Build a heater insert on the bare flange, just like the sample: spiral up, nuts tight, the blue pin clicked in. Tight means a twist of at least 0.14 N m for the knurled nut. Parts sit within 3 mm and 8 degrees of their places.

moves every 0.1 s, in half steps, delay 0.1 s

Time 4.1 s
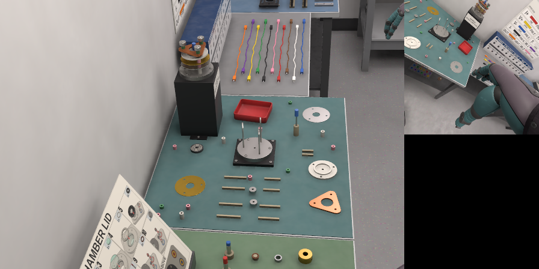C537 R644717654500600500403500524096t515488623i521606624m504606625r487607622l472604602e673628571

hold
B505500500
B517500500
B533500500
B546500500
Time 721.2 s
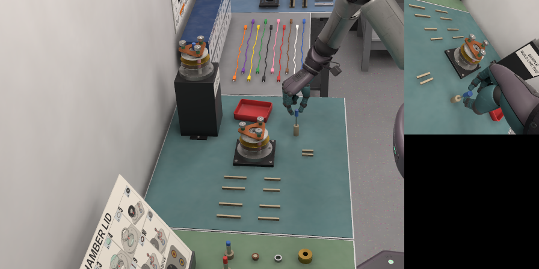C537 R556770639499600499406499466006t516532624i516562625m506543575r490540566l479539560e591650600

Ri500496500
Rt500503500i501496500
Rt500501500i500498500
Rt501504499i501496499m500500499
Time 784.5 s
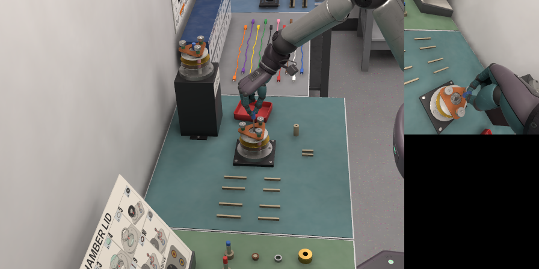C537 R520754618498600499406498466000t514539624i517554624m506545563r489543556l478542551e591645583

hold
hold
R504496499
R504494499
R503492499
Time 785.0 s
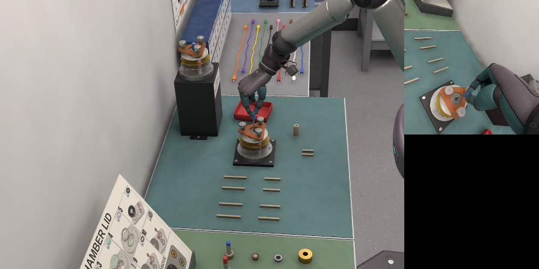C537 R520753618498600499406498466000t514539624i516554625m506545563r489543556l478542551e592645583

R502492501
Rt504517494
R502496501t503517494
hold
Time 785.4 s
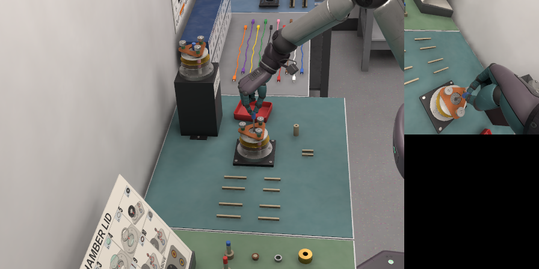C537 R520753618498600499406498466000t514540624i517552624m506545563r489543556l478542551e592644583

Rt502513495i502488495
Rt503511496
Rt502495502i499502502m500499512r501497510l501497509
hold
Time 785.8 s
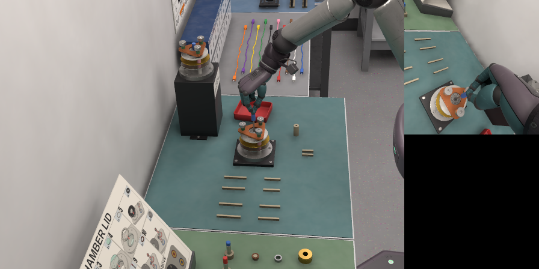C537 R520752618498600499406498466000t512543623i517548623m507544565r490542558l478541552e592644583

R503506499t503496501
R501508498t503507498i501498499m500500501r500500502l500500502
R502498501t503515495i502491496m500500497r500500497l500501498
Rt502518494i502488494l501500497
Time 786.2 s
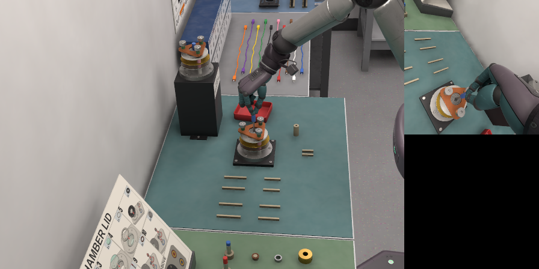C537 R520753618498600499406498466000t515541624i518549624m507544573r490540565l479539559e592645583

Rm500500497r500500497l501501497
Rm500500497r500500497l501501498
Rm500500497r500500497l500500498
Rm500500497r500500497l500500498
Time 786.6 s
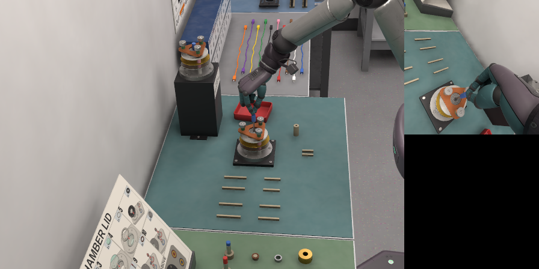C537 R520752618498600499406498466000t513543623i517550624m507544569r490540561l479540555e592644583

Rm500500497r500500497l500500498
R502502501m500500497l500500498
Rm500500497r500501498l500501498
R503504499m500500497l500501498
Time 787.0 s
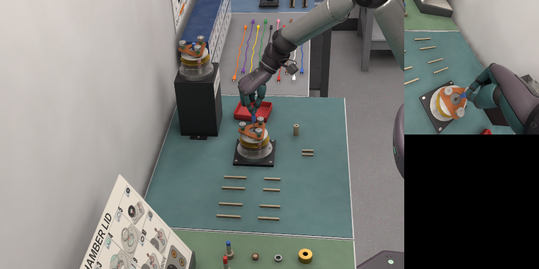C537 R520753618498600499406498466000t513543623i517550624m507544565r491540558l479540553e592645583

R503506499m500501498
R504508499r499501499l500501499
R504508501t504509497i501492497r499501499
R502512501t504504499i501498499m500500501r499501500l500500501
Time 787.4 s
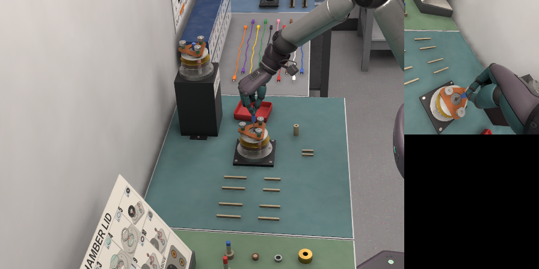C537 R520753618498600499406498466000t512544623i517549624m507545563r490542556l479542551e592645583

R502514501t504503499i500498499m500500503r500500502l500499502
R502514501t504504499m500499504r500500503l500499503
R504516501t504505498i500497499
R504516501t504507498
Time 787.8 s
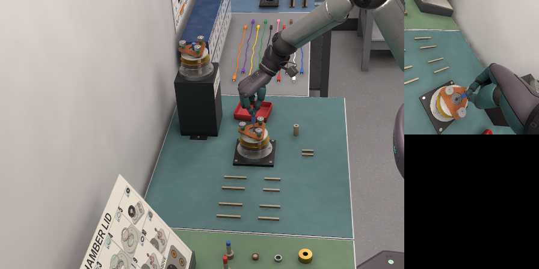C537 R519755618498600499406498466000t511543623i517548623m507544567r490542559l479541554e591645584

R504518499t505508498i501496499
R504518499t505509497i501495498m500500499l500500499
R504518501t505510496i501494497r500500499
R504518501t505511496i501493497m500501498
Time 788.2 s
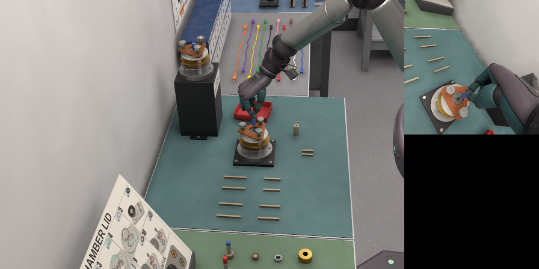C537 R520757618498600499406498466000t511543623i518546623m507544567r490542559l479541554e590646585

R504518501t505512496i501492497r500500498l500500499
R504518499t505513495i501492496m500501498r500501498l500501499
R504518499t506514495i502491496l500501498
R502518501m500500498
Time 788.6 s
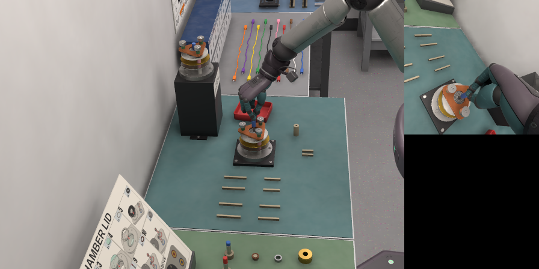C537 R520759618498600499406498466000t510544623i518545623m507545564r490543557l479541552e589647585

R502516501r500500499
R501516496i498496498
R500516494i498498499
R502518494i499497498
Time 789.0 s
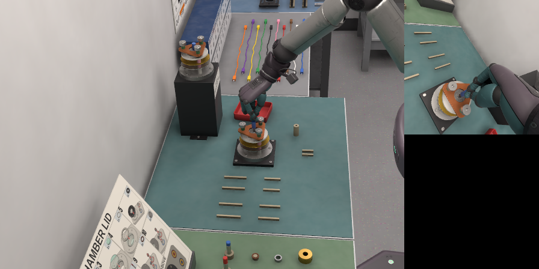C537 R520761618498600499406498466000t509551620i519539620m507545563r490543556l479542551e588648586

R501518496
R503518497
R503516497
R503516497
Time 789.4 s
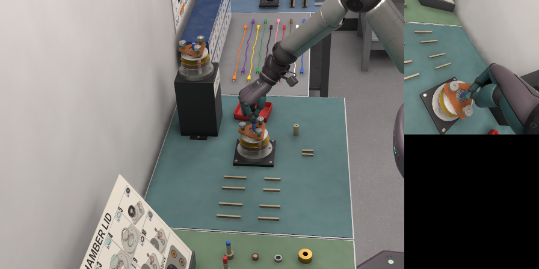C537 R520763618498600499406498466000t509551620i519539620m507545563r490543556l479542551e587649587

R503514497
R503514497
R503512497
R504512495
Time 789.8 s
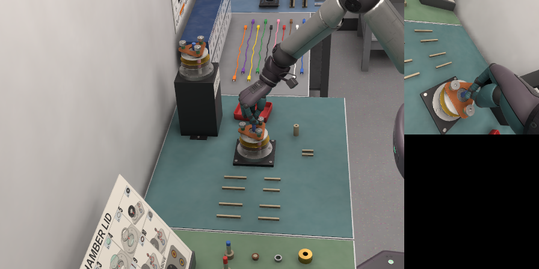C537 R520765618498600499406498466000t509551620i519539620m507545563r490543556l479542551e586649587

R502510494
R502510494
R502512494
R503498499500500500500
R503498497
